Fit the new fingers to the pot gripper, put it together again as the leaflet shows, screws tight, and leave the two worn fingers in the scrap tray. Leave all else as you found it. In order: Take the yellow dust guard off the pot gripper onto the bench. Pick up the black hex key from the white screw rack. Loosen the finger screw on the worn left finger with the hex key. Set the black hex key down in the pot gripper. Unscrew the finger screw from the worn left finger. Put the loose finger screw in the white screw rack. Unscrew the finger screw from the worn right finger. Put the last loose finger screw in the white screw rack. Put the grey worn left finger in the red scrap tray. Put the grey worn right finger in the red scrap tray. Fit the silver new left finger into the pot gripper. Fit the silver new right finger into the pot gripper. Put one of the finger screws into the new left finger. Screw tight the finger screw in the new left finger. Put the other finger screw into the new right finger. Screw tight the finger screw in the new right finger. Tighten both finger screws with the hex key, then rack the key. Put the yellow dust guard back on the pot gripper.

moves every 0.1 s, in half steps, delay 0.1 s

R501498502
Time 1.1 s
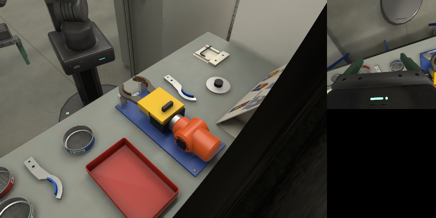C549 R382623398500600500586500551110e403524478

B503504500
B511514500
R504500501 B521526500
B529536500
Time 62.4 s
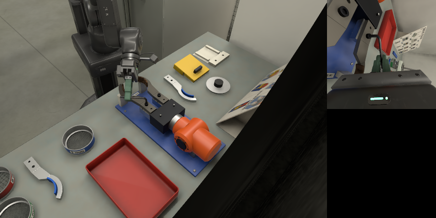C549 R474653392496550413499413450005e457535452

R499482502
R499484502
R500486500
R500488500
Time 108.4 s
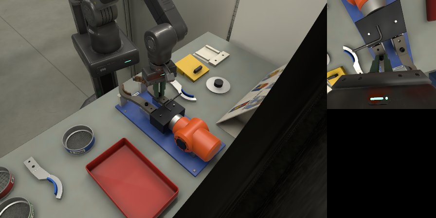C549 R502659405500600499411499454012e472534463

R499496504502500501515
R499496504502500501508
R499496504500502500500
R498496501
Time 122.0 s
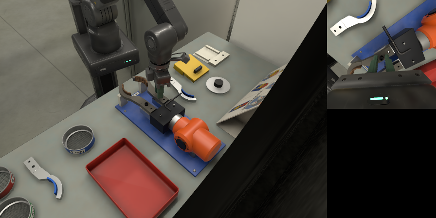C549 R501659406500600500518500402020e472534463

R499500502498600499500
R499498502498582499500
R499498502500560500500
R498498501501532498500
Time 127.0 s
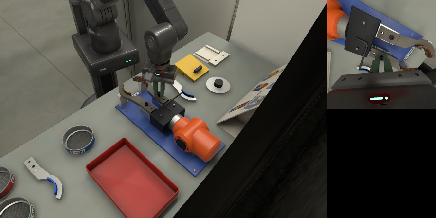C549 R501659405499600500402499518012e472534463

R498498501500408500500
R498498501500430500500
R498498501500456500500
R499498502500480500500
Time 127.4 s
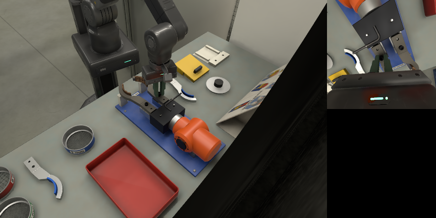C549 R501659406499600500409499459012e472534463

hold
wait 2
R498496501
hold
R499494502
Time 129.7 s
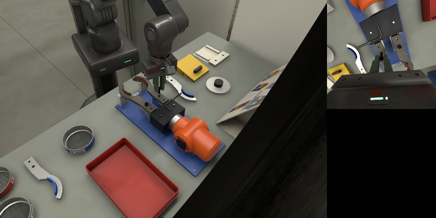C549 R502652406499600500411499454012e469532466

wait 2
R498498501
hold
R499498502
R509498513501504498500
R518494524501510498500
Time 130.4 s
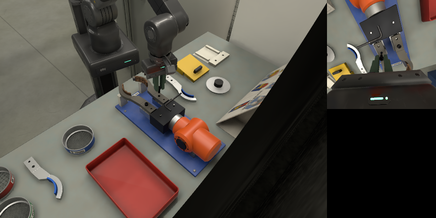C549 R502652406499600500411499454012e469531467

R530492538500518500500
R539492549500524500500
R547494558500528500500
R552496564500532500500
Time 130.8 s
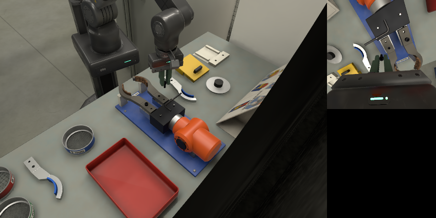C549 R508651413499600500406499466012e470530471

R555502567500534500500
R555506567501534498500
R556508565501534498500
R558508565501536498500
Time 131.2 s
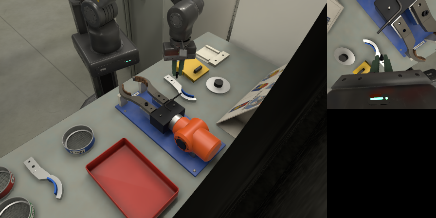C549 R520651427499600500401499490012e474530478

R555510567500536500500
R553510566500534500500
R556508565501534498500
R558506563501534498500
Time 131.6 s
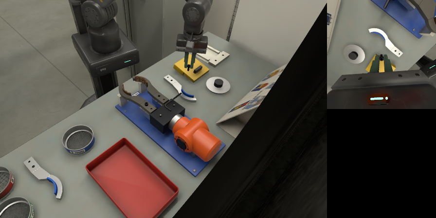C549 R532653440499600499401499516012e480531483

R556508565502534499500
R554510564502534501500
R556510565500536500500
R556508565501536498500
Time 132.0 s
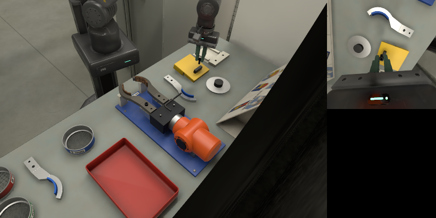C549 R545655454499600500409499541012e487533489

R556508565501534498500
R556508563501534498500
R554510562500534500500
R554510562501534498500
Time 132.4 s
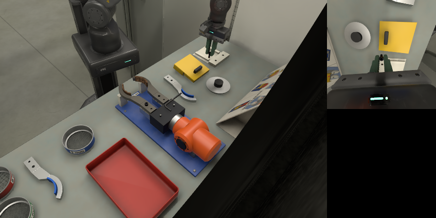C549 R558658468500600500422500563012e494537495

R554512564501534498500
R552516564501532498500
R551526559502526501500
R548532556502522501500
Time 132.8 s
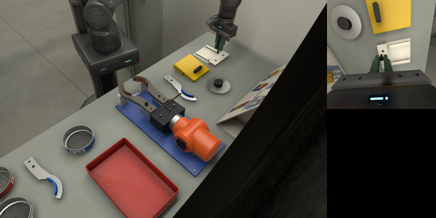C549 R570661481500600500441500580012e502542501

R540532548501518498500
R529530536501512498500
R515526519
R506524508500502500500
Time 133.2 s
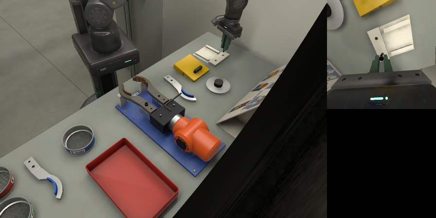C549 R579668491500600500452500588012e510549506

R499512502
hold
hold
hold
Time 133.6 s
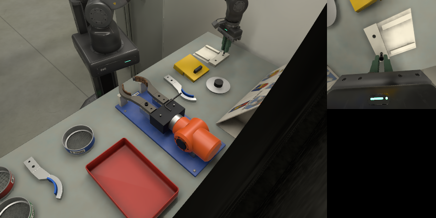C549 R580671493500600500453500588012e512551506

R498500499
hold
hold
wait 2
R494500498
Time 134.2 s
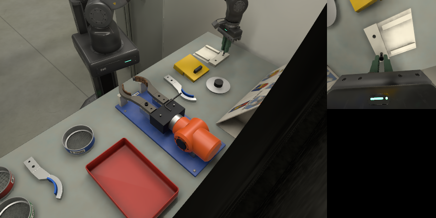C549 R580671492499600500453500588012e512551506

R492502498
R494504498
R498504501
R498504501
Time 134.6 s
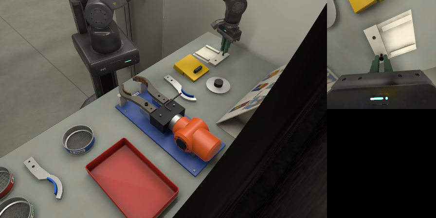C549 R580672492499600500453500588012e512551506

R498506499
R498508499
R498508499
R498508501
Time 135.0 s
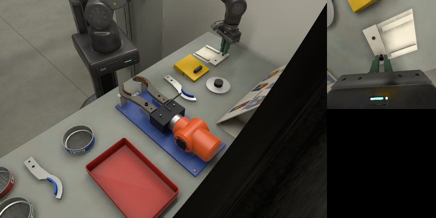C549 R580674492499600500453500588012e513552506

R498508499
R500506500
R498504499
R498504501
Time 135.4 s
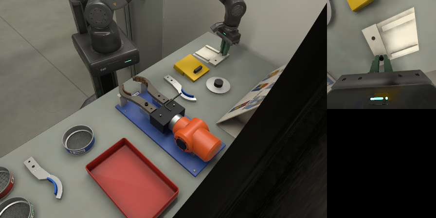C549 R580676492500600500453500588012e514553506

hold
R498500499
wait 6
R498496501
hold
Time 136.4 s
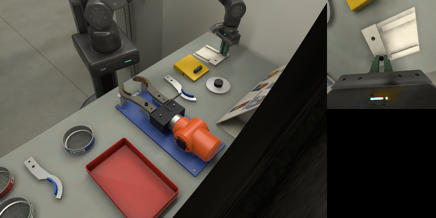C549 R580676492499600500453500588012e514553506

hold
hold
R498500499500500500515
R498500499500500500510
hold
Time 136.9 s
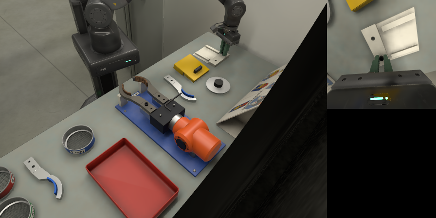C549 R580676492499600500453500588012e514553506

hold
hold
hold
hold
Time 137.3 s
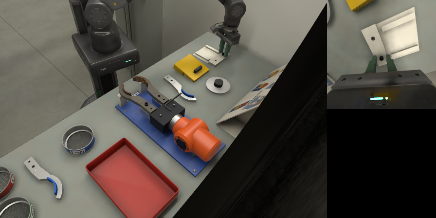C549 R580676492499600500453500588027e514553506

hold
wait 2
R498482501501504498500
R498466499501508498500
R492452493500514500500
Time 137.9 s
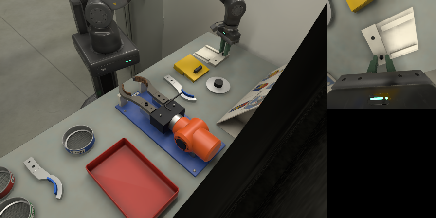C549 R580674492500600500454500589022e514553506

R484446483500522500500
R472444469500542500500
R461446457500564500500
R454454446500574500500
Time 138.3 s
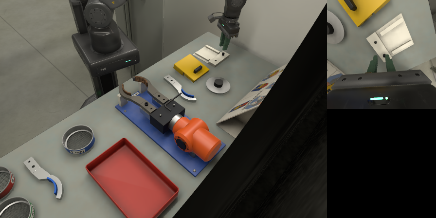C549 R575663488500600500477500597022e507546504

R449464441500576500500
R446474438500576500500
R444482437500574500500
R440486436499574502500
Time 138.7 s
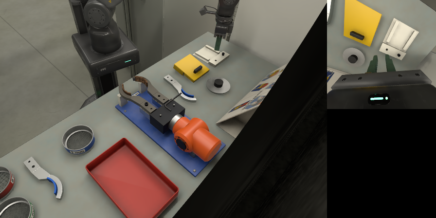C549 R563656473501600500540499592022e495538497

R440486436499576502500
R440486436500576500500
R440488436500574500500
R440488436498574499500
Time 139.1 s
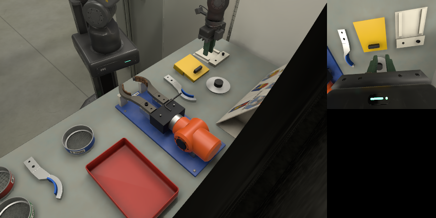C549 R552653461501600500579499562022e490534492

R440488436498576499500
R440486436500576500500
R440486436500576500500
R440488436499576502500
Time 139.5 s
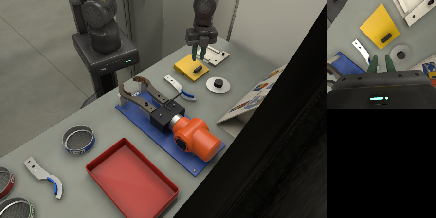C549 R539651448501600500600499510022e482531487

R441490434499574502500
R439494433500574500500
R438496435498576499500
R440496436498576499500
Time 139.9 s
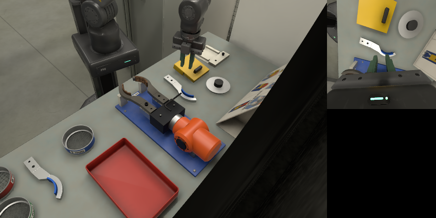C549 R526649434500600500589500455022e476530482

R442496437500576500500
R440496436500576500500
R441496434499576502500
R441496434499576502500
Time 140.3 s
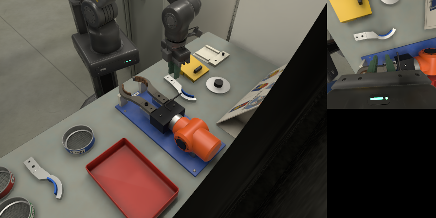C549 R513649420500600500550500413022e471529476

R440496436498576499500
R439498438498576499500
R441500438500576500500
R447508440499576502500
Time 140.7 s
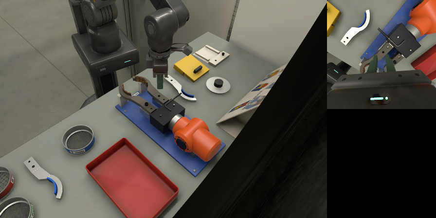C549 R499649404500600500488500401022e466530467

R452516446499574502500
R462524459498566499500
R474526475498556499500
R486526490499542502500
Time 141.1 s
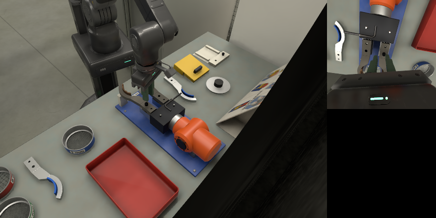C549 R491653395500600500446500416022e466533461

R494522498499530502500
R498512501498516499500
hold
R499498502500500500500
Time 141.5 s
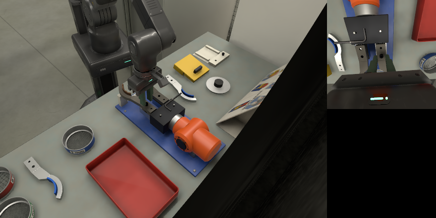C549 R490657394500600499431499428022e467535458

hold
hold
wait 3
R499500504
hold
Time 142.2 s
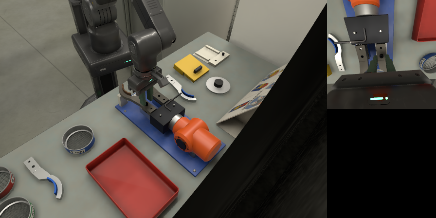C549 R490656394500600500431500428022e467535458

R499498502
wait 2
R499502502
R499506502
R498510501
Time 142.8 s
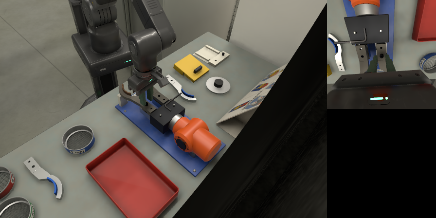C549 R490657394500600500431500428022e467535458

R497510503
R497510503
R499510502
R500508500
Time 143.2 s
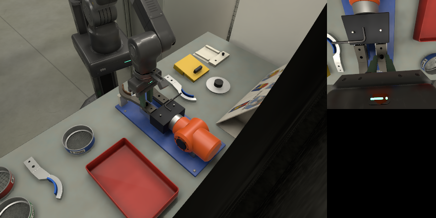C549 R490659395500600500431500428022e467535457

R498504501
R498502501
hold
hold
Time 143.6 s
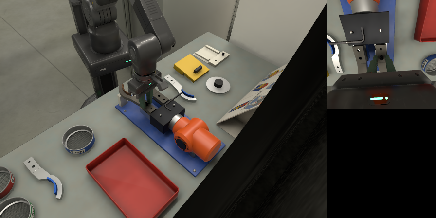C549 R490661395500600500431500428022e468536456

hold
R499498502500500500496
hold
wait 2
R499498502500500500496
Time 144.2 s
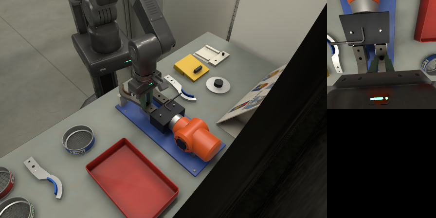C549 R490661395500600500431500428018e468536456

hold
R499498502500500500496
hold
R499500502500500500497
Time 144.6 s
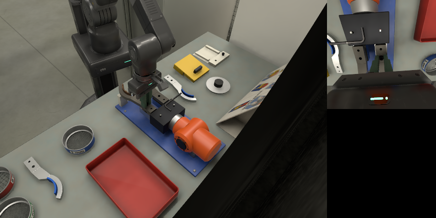C549 R490661394499600500431500428013e468536456

hold
R499500502500500500497
R499500502500500500497
R499500502500500500497
R499500502500500500497
R499500502500500500497
R499500502500488500497
R499500502500468500497
R499500502500442500497
